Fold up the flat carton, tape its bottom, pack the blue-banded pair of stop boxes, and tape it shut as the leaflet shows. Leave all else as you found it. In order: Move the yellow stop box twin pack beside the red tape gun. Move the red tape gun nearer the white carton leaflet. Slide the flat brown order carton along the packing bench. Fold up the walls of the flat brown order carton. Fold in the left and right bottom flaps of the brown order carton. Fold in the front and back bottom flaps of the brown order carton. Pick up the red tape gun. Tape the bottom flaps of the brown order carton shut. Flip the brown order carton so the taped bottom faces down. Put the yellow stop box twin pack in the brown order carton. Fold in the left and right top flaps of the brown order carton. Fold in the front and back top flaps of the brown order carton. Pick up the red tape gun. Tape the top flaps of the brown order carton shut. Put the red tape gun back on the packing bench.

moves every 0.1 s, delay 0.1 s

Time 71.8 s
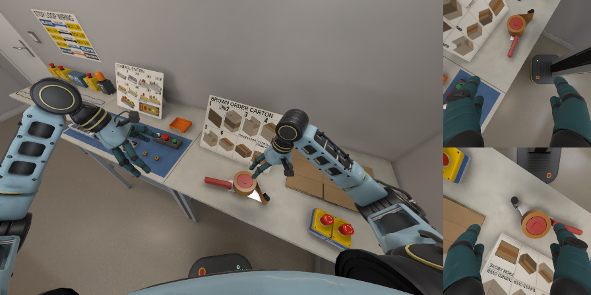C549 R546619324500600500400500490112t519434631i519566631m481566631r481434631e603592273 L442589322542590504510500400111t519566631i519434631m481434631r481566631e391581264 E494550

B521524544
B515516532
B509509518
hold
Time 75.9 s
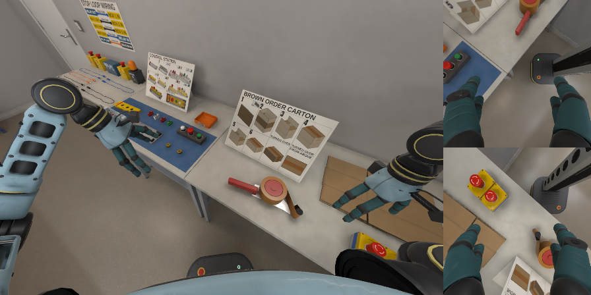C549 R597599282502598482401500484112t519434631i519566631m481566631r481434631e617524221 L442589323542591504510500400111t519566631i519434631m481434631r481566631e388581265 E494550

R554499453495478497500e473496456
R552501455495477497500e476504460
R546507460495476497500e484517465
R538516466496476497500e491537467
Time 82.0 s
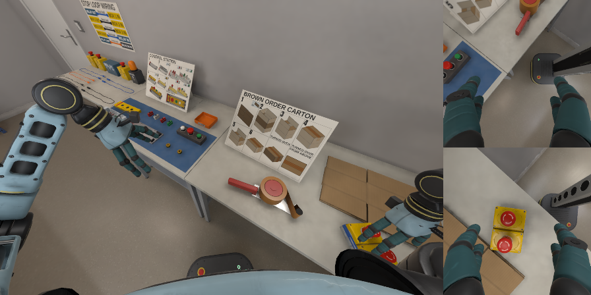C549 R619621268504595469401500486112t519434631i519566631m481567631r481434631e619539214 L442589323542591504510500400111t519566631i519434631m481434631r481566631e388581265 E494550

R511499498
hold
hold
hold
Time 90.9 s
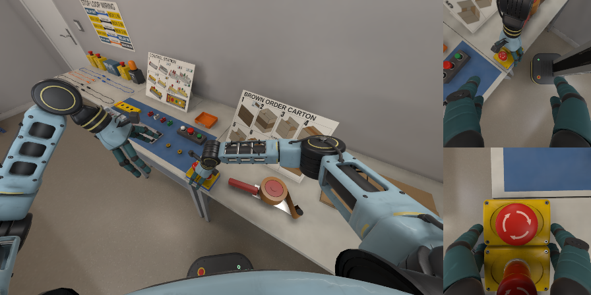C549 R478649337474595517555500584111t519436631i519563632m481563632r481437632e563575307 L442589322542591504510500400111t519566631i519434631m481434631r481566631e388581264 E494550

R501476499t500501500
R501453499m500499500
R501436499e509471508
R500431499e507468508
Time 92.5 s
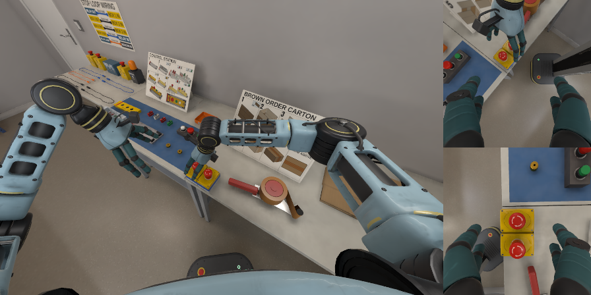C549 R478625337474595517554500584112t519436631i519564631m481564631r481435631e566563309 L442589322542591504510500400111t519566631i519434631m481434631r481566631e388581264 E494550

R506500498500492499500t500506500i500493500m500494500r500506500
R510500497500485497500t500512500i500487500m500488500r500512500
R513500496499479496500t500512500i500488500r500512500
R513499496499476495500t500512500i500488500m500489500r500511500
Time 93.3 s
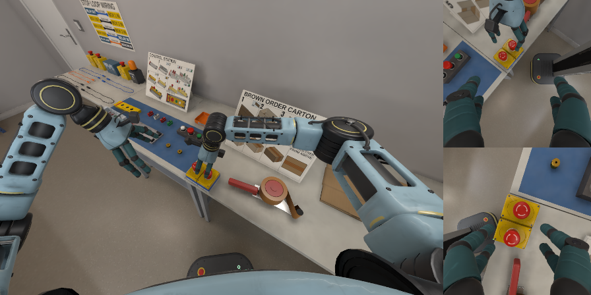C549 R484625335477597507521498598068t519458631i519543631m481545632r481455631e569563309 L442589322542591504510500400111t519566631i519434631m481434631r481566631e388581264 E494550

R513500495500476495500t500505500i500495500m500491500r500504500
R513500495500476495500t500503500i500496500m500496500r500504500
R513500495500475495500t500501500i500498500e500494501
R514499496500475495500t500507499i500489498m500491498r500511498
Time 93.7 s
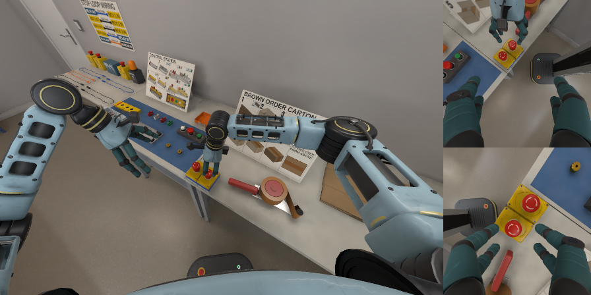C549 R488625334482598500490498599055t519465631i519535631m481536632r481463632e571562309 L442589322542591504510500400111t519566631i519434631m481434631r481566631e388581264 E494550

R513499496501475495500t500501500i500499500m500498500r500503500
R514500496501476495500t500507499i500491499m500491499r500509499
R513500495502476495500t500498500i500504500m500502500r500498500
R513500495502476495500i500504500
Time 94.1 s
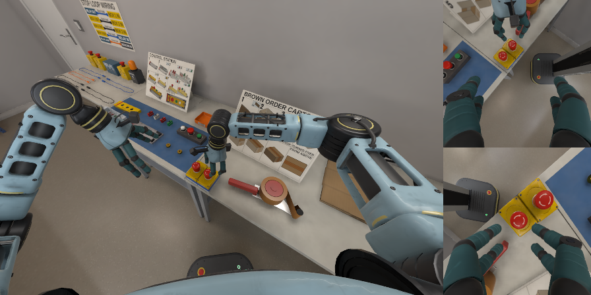C549 R492625333487599498466498594044t519469631i519529631m481530631r481469631e571560309 L442589322542591504510500400111t519566631i519434631m481434631r481566631e388581264 E494550

R513500495502475495500
R513500495502475495500
R513500495503475496500
R514500495503476496500
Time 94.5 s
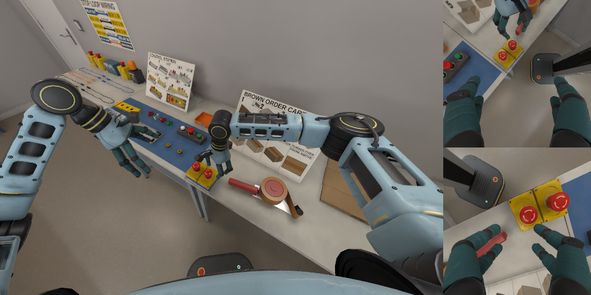C549 R496625331493600497442498581052t519466631i519534631m481533631r481467631e572560309 L442589322542591504510500400111t519566631i519434631m481434631r481566631e388581264 E494550

R514500494503476496500
R514500494503476496500e507494499
R513500494504475497500e507493499
R513499495504475497500
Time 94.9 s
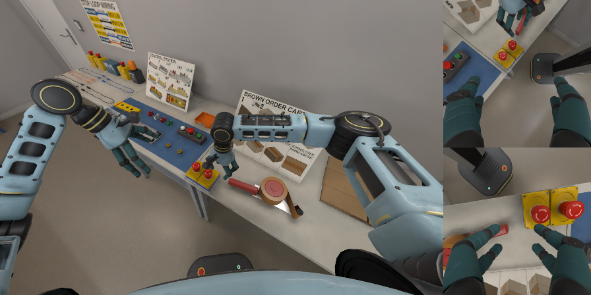C549 R500625330498600500422498562052t519466631i519534631m481533631r481466631e574559309 L442589322542591504510500400111t519566631i519434631m481434631r481566631e388581264 E494550

R513499495504475497500
R514500495504476497500
R514500495504476498500
R514500495504476498500
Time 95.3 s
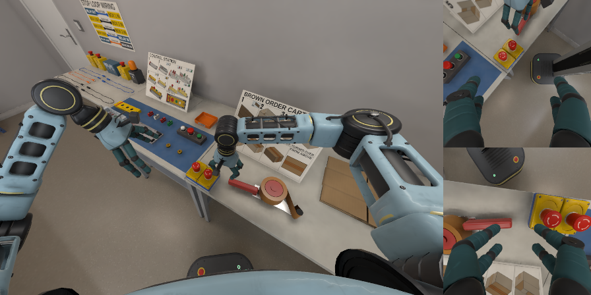C549 R504626329500600504408498539052t519466631i519534631m481533631r481466631e577557308 L442589322542590504510500400111t519566631i519434631m481434631r481566631e388581264 E494550

R514500494505475499500
R514500494505475499500
R513500494505475499500
R514500495505476499500
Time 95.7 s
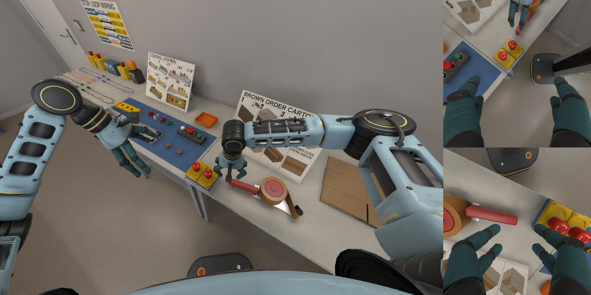C549 R509626327499599510400498508052t519466631i519534631m481533631r481466631e583556306 L442589322542590504510500400111t519566631i519434631m481434631r481566631e388581264 E494550

R514500495505476500500e517495493
R514500494504476500500e519495492
R514500495504475501500e519495491
R514500494504475501500e519496490
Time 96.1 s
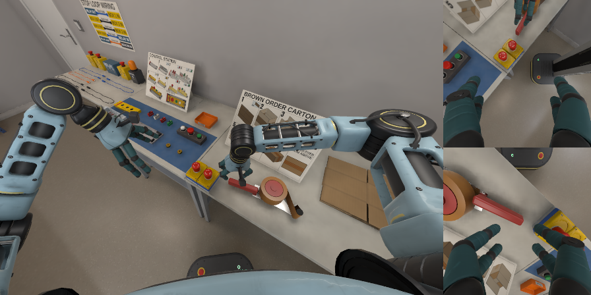C549 R513626326496599515401499485052t519466631i519534631m481533631r481466631e587554304 L442589322542591504510500400111t519566631i519434631m481434631r481566631e388581264 E494550

R514500495504476501500
R514500495505476502500
R514501495504476502500
R514500495504475502500
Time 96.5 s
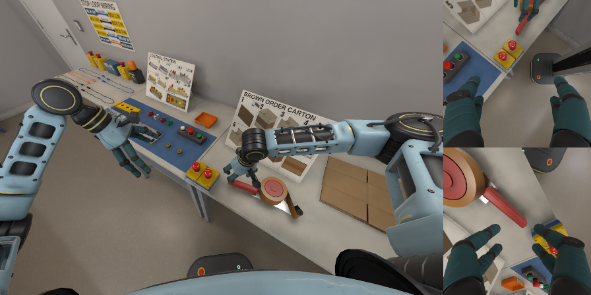C549 R517626325490598518409498458052t519466631i519534631m481534631r481466631e594553301 L442589322542590504510500400111t519566631i519434631m481434631r481566631e388581264 E494550

R514500495504475502500
R514500495504475503500
R514500495504476503500
R514500495504476503500
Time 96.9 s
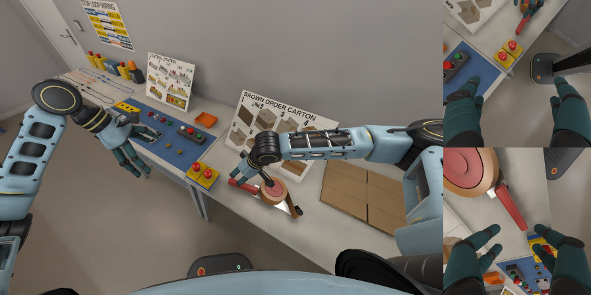C549 R521626323483597518424499435052t519466631i519534631m481534631r481466631e601553295 L442589322542590504510500400111t519566631i519434631m481434631r481566631e388581264 E494550

R514500495504476504500
R514500495504475504500
R514500495503475504500
R513500495503477503500
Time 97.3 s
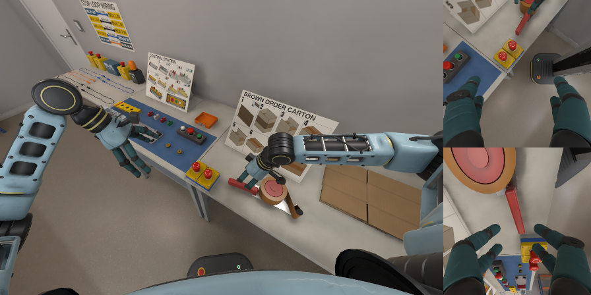C549 R525626322474595517445499417052t519466631i519534631m481534631r481466631e608554289 L442589322542591504510500400111t519566631i519434631m481434631r481566631e388581264 E494550

R509500497502483502500
R505500498
hold
hold
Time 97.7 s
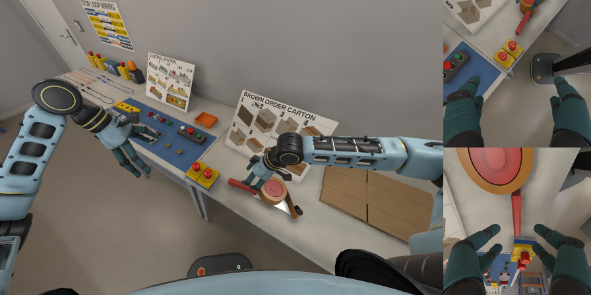C549 R528626321469594513461500408052t519466631i519534631m481534631r481466631e612554284 L442589322542591504510500400111t519566631i519434631m481434631r481566631e388581264 E494550

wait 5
R499500498
hold
hold
R500500499
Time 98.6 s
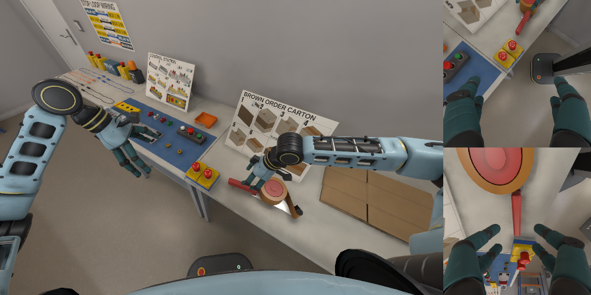C549 R528626321469594513461500408052t519466631i519534631m481534631r481466631e612554284 L442589322542591504510500400111t519566631i519434631m481434631r481566631e388581264 E494550

hold
hold
R500521499e496505505
R500542498501499501500e491511509
R500555498e489517511
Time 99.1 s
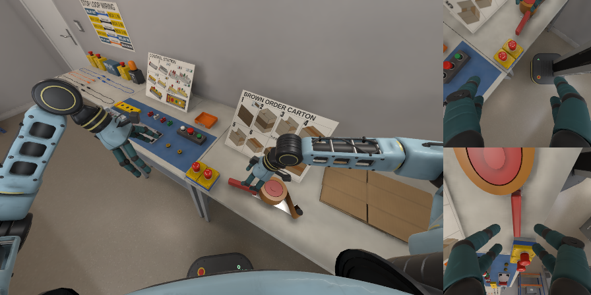C549 R528629321469594513461500408052t519466631i519534631m481534631r481466631e612554285 L442589322542591504510500400111t519566631i519434631m481434631r481566631e388581264 E494550

R500554498
R500545498
R500535498
R500522498
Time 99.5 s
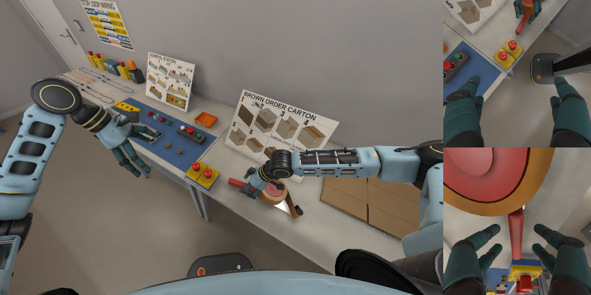C549 R527646321468594513462500408052t519466631i519534631m481534631r481466631e609559288 L442589322542591504510500400111t519566631i519434631m481434631r481566631e388581264 E494550

hold
hold
Rt500505500i500495500m500495500r500505500
hold
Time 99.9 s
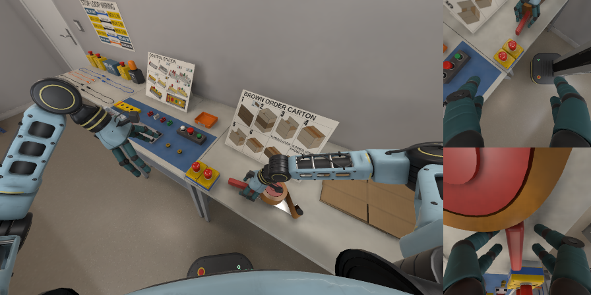C549 R527650321468594514462500408052t519466631i519534631m481534631r481466631e607561289 L442589322542591504510500400111t519566631i519434631m481434631r481566631e388581264 E494550

Rt500505500
Rt500505500i500496500m500495500r500505500
Rt500505500i500496500m500495500r500505500
Rt500505500i500496500
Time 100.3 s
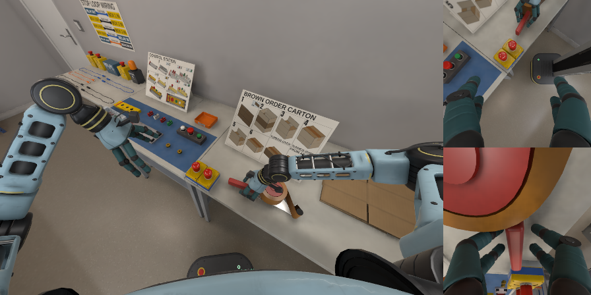C549 R527650321468594514462500408040t519473631i519529631m481528631r481472631e607561289 L442589322542591504510500400111t519566631i519434631m481434631r481566631e388581264 E494550

Rt500505500i500496500m500495500r500504500
Rt500504500i500496500m500495500r500504500
Rt500504500i500496500r500504500
Rt500504500i500496500m500496500r500504500
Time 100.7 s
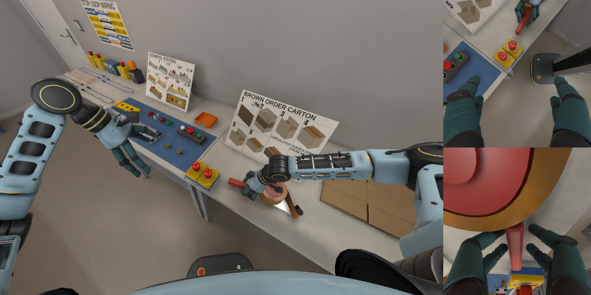C549 R527650321468594514462500408030t519478631i519525631m481522631r481477631e607561289 L442589322542591504510500400111t519566631i519434631m481434631r481566631e388581264 E494550

Rt500504500i500496500m500496500r500504500
Rt500499500i500496500m500496500r500504500
Ri500496500m500496500r500504500
Rt500498500i500502500m500496500r500504500
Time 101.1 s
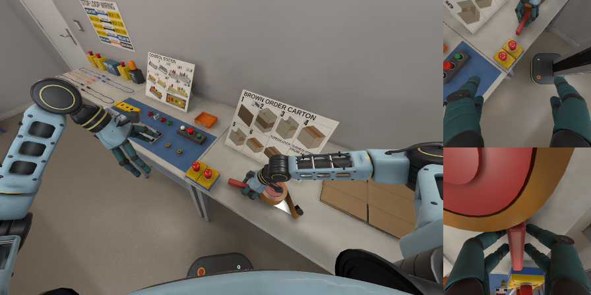C549 R527650321468594514462500408024t519480631i519520631m481518631r481481631e607561289 L442589322542591504510500400111t519566631i519434631m481434631r481566631e388581264 E494550

Rm500496500r500499500
Rt500507498i500491497m500491497r500510497
Rt500520492i500470487m500472486r500528486
Rt500530485i500457473m500459471r500542472
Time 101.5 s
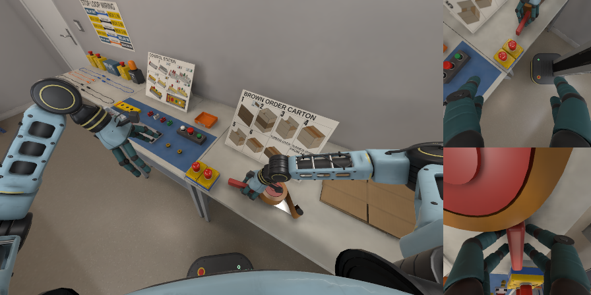C549 R527650321468594514462500408020t519482630i519517630m481516631r481482631e607561289 L442589322542591504510500400111t519566631i519434631m481434631r481566631e388581264 E494550

R500498499t500530483i500459471m500456466r500544467
R500490499t500529483
R500480499
R500465499
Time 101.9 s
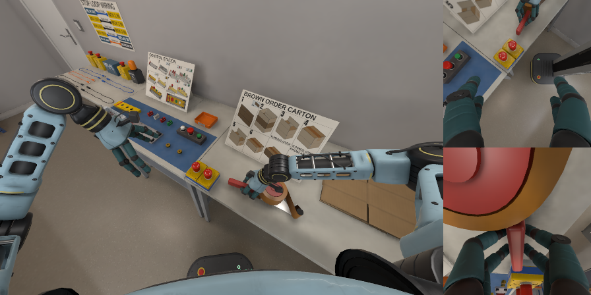C549 R527649321468594514462500408015t519484630i519515629m481515630r481484630e608561288 L442589322542591504510500400111t519566631i519434631m481434631r481566631e388581264 E494550

R501452499
R501442498
R499441501500501499500
R489458514499503499500
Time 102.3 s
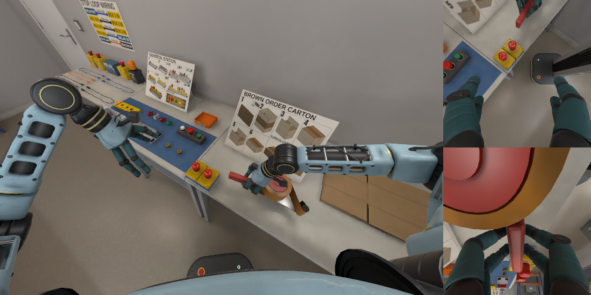C549 R527634321467593514461500408015t519484630i519515629m481515630r481484630e611557285 L442589322542591504510500400111t519566631i519434631m481434631r481566631e388581264 E494550

R477478530499506498500e476490528
R468494543499508498500e463496539
R463502549500509498500e456499541
R462504550500509499500e454504537
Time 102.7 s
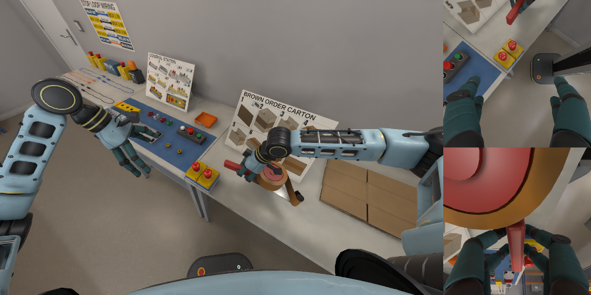C549 R521627331469594515456500410015t519484630i519515629m481515630r481484630e606553291 L442589322542591504510500400111t519566631i519434631m481434631r481566631e388581264 E494550

R463504549501509499500e453505533
R463503549501509499500e452506529
R464504549501510499500e448506527
R463503550501510499500
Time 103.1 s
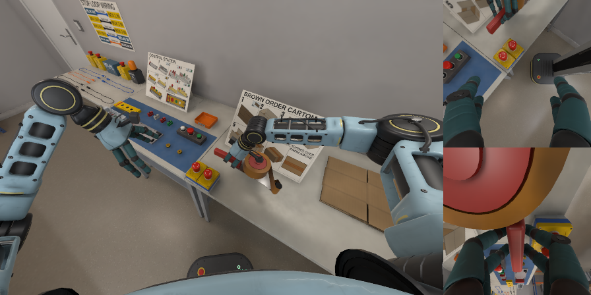C549 R509630347470594518447499415015t519484630i519515629m481515630r481484630e592555301 L442589322542591504510500400111t519566631i519434631m481434631r481566631e388581264 E494550

R465506547501510499500
R474521534
R486538518
R496543506501502499500
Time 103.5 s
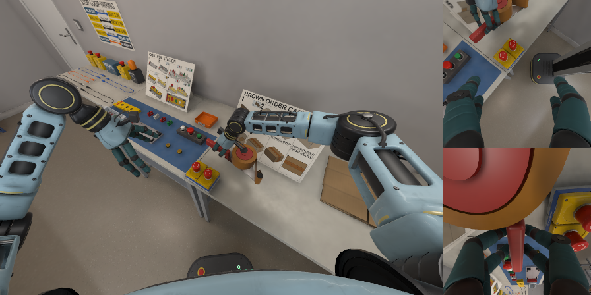C549 R499633361472594520440499420015t519484630i519515629m481515630r481484630e577558308 L442589322542591504510500400111t519566631i519434631m481434631r481566631e388581263 E494550

R501539500
R502530499
R502524498t500522489i500468480m500465478r500535478e490510499
R501515499t500508497i500488495m500487495r500513495
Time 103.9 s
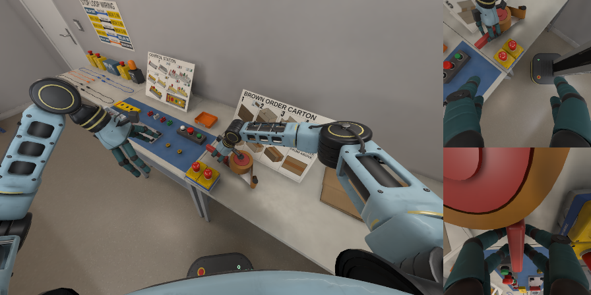C549 R498646362472594521439500421015t519484630i519515629m481515630r481484630e571565308 L442589322542591504510500400111t519566631i519434631m481434631r481566631e388581264 E494550

R501507498500500499500t500499500i500501500m500501500r500499500
Rt500497500i500503500m500503500r500497500
Rt500495500i500505500m500505500r500496500
Rt500492501i500509501m500510500r500492500
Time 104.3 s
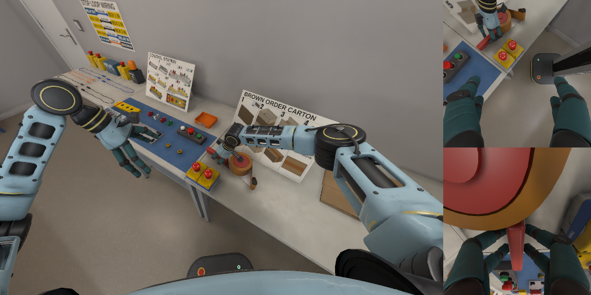C549 R498649362473594521439500421021t519481630i519518630m481518631r481481631e570567308 L442589322542591504510500400111t519566631i519434631m481434631r481566631e388581263 E494550

hold
Rt500496501
R501496499t500495500i500507500m500507500r500494500
R501478499t500489500i500512500m500511500r500489500
